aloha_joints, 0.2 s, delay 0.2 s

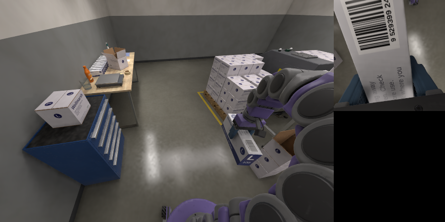R joints 18 2 8 23 -17 28 -17, 387 -183 431, -1 0 -100, 0 100 0, 57. Torso joints 205. Base. Head 3 42. Camera 55 143 880, 74 4 -67, 5 -100 0
[0.309, 0.036, 0.143, 0.401, -0.288, 0.480, -0.298, 0.61, 0.205, 0.000, 0.000, 0.000, 0.051, 0.740]

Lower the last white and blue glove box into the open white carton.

[0.309, 0.035, 0.143, 0.400, -0.288, 0.481, -0.298, 0.51, 0.205, 0.123, 0.006, 0.017, 0.052, 0.739]
